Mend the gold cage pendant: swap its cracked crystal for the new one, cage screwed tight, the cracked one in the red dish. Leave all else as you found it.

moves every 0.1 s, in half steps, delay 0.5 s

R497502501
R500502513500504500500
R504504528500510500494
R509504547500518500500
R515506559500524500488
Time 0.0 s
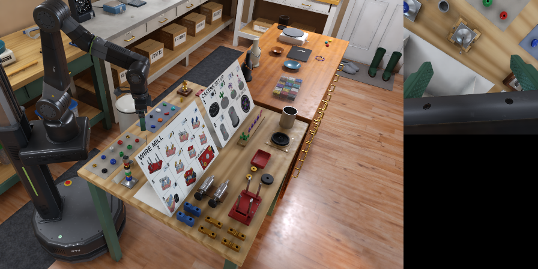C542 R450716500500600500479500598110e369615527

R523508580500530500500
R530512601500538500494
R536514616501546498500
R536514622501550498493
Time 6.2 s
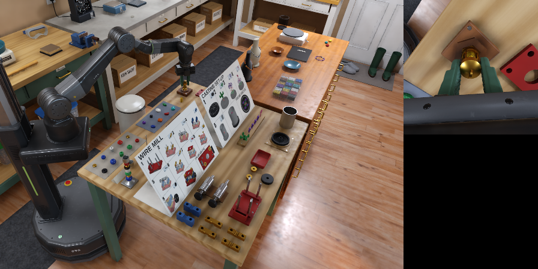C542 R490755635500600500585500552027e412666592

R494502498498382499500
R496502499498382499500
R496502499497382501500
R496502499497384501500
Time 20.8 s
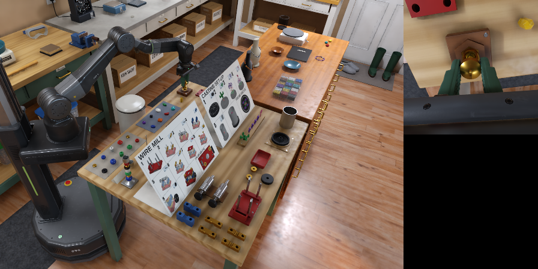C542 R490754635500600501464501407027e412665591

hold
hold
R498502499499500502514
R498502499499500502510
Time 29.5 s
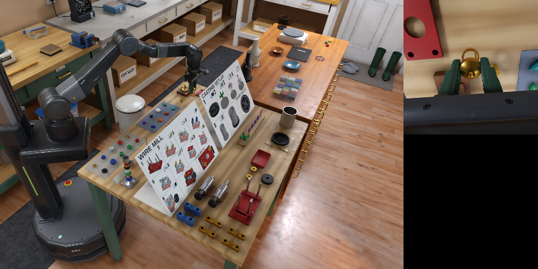C542 R502754615500600500449500414027e420666582

hold
R497504501
hold
hold
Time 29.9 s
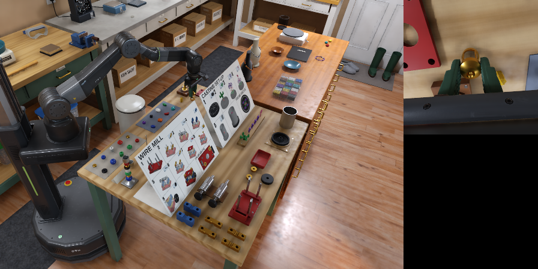C542 R502760616500600500447500415027e420668583

hold
R497472501
R494444506501498498495
R475436534501494498500
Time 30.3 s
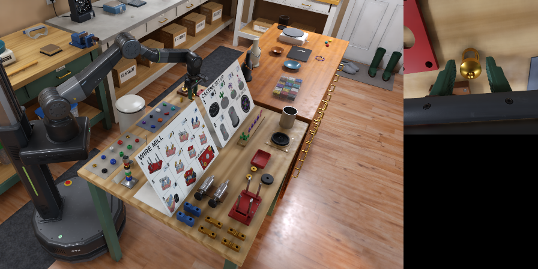C542 R502762615500600500447500415042e421669583

R453450563500492500490
R446464582498492499500
R449478578498492499500
R461498557
R477514533502498501500
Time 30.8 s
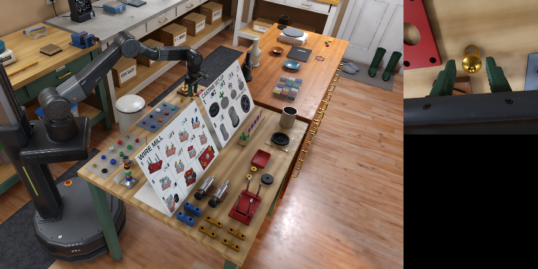C542 R502754617500600500448501415042e418664583

R490516514502498501500
R494506505500498500503
hold
hold
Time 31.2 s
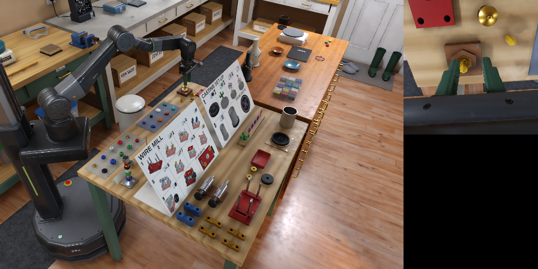C542 R492747633501600500453500412032e411663590

R498502499500500500495
hold
hold
R496502501500500500505
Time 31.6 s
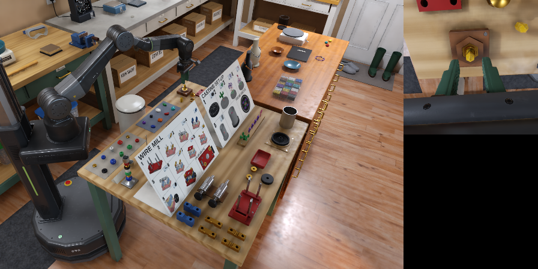C542 R490749635500600500454500411032e411663591

hold
hold
R495522503500506500500
R495544503500512500495
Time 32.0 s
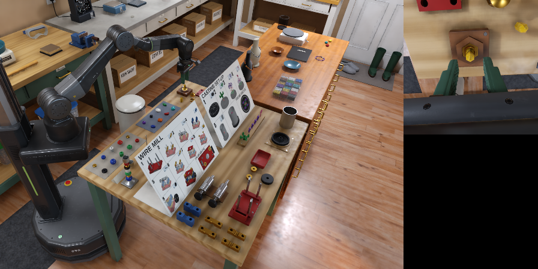C542 R490749635500600500454500411035e411663591

R497550503
R497540501
R496524501
hold
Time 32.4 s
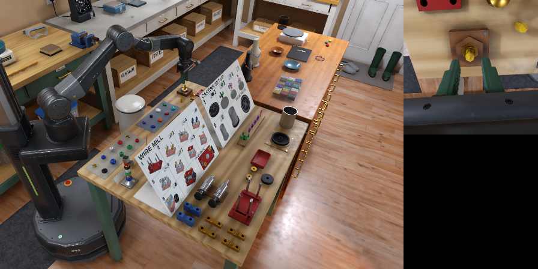C542 R490750635500600500452500412030e411664591

hold
R497500501500500500475
hold
hold
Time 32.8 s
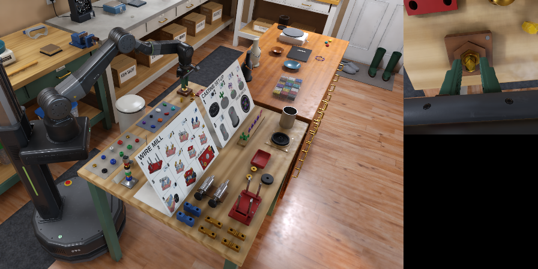C542 R490759635500600500449500414025e413667592

hold
hold
hold
hold
hold
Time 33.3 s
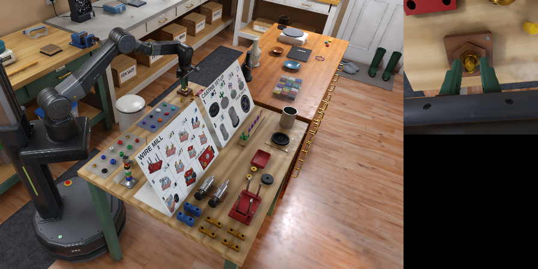C542 R490759635500600500449500414014e413667592

R496476501
R492450498
R474444477
R453458456
R440480444
R436502443
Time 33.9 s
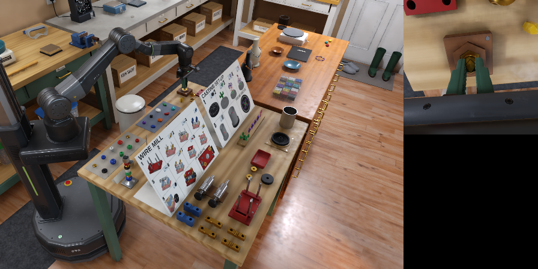C542 R490757635500600500449500414012e412666592

R450520453
R466528469
R481540486
R491546495
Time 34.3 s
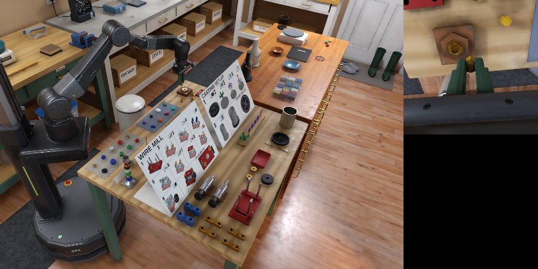C542 R482748627500600501449501414012e405652585

R496544499
R497536501
R497520501
hold
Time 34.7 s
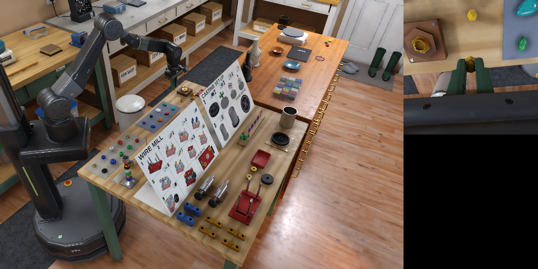C542 R474753620500600501449500414012e402647582

hold
R497514501
R497526501
R497526501
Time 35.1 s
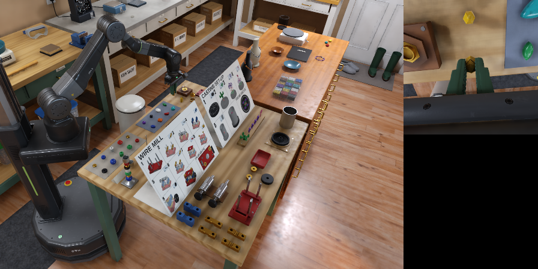C542 R474761620500600500449500414012e404650584

R497518503500500500516
hold
hold
hold
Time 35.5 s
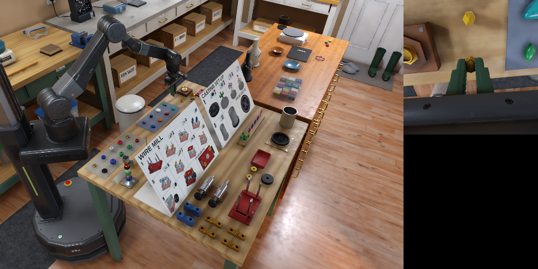C542 R474763619500600500449500414012e405651584

hold
hold
hold
hold
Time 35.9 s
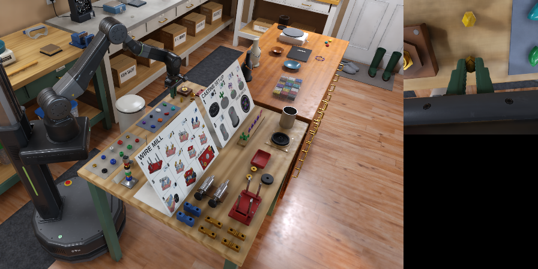C542 R474765620500600500449500414013e406652585

R497480501499494497500
R503458499499486497500
R521450486500468500500
R543456469500452500505
R551470463500448500500
R546484466500452500500
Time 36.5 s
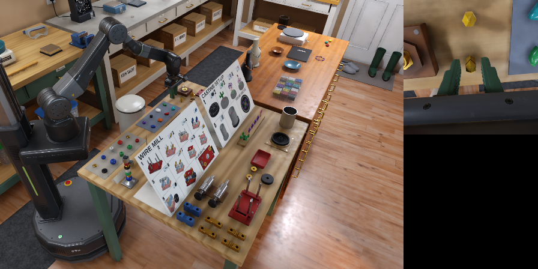C542 R474764620500600500451500413028e405651585

R532502476500464500497
R516514488498478499500
R503514497
R500506500500498500500
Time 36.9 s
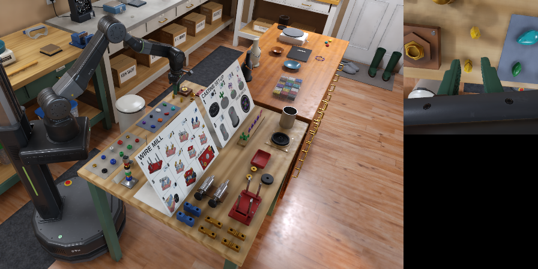C542 R482754614500600500479500402033e407649580

hold
hold
hold
hold
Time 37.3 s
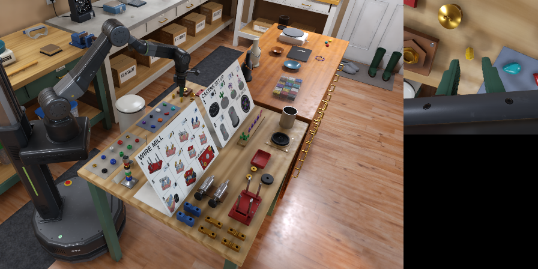C542 R487756611500600500497500400030e410652579

R492516504
R490532505500500500497
R492538504500500500507
R495534503501502498505
R496528501
R497524501
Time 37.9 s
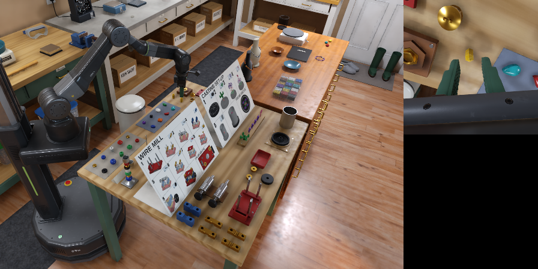C542 R487756611500600500497500400030e411652579

R497514501
hold
R497500501
R497500501500500500475
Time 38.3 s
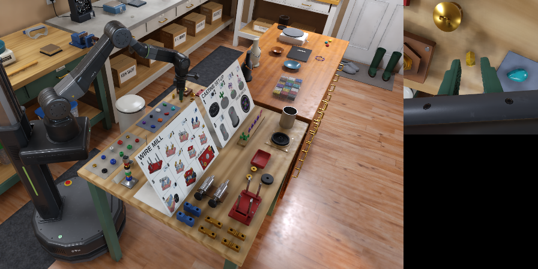C542 R486763611500600500496500400027e412655581

hold
hold
R497502501
hold
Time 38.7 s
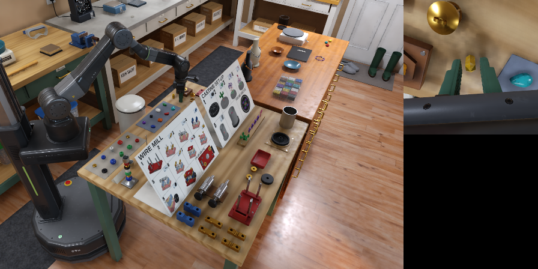C542 R486766611500600500496500400025e412656581

hold
R497474501
R497444501
R498420508
R499416523
R505442560
R510476595
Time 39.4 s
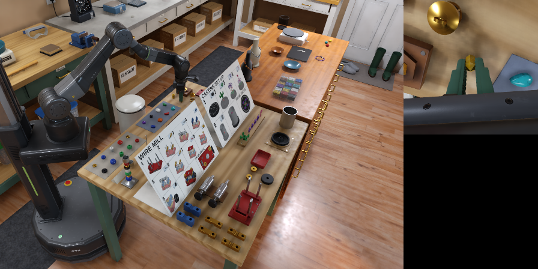C542 R486765611500600500496500400012e412655580

R511504600
R509512580
R506520550
R501528530
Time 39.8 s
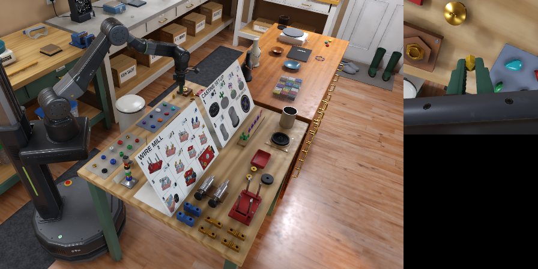C542 R486748614500600501496501400012e408651580

R500534515
R498534506
R498522499
hold
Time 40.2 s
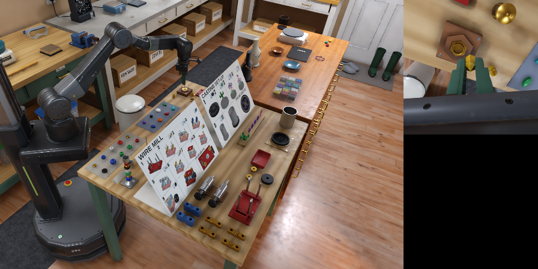C542 R489748633500600500496500400012e411662590

hold
hold
R495508503
R494516505
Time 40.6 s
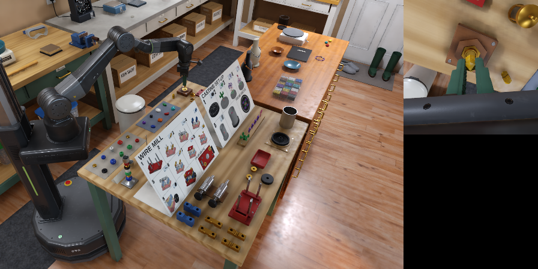C542 R490755636500600500496500400012e412666592

R495520503
R496518501
R496512499
hold
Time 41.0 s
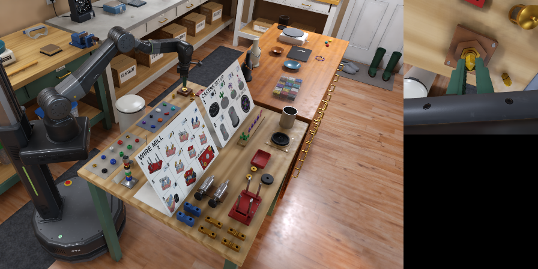C542 R490755635500600500496500400012e412666592

hold
R497504501498500499516
hold
hold
